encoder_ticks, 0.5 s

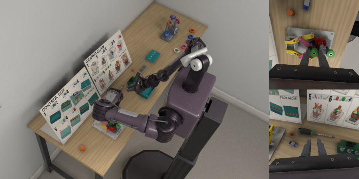R joints 34 72 -90 120 14 -38 -110, 434 -216 118, 69 17 -71, 23 -97 -1, 19. L joints 88 12 -126 93 -55 -4 -103, 415 53 85, 0 3 -100, -100 6 0, 25. Torso joints 861. Base. Camera 35 914 1674, 18 -58 -79, -88 -45 13
2433,2864,1021,3413,2202,1620,802,19,3049,2186,615,3101,1420,2003,872,25,861,0,0,2048

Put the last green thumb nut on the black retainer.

2432,2861,1020,3409,2204,1623,801,19,3083,2165,561,3119,1479,2012,224,21,863,0,0,2048
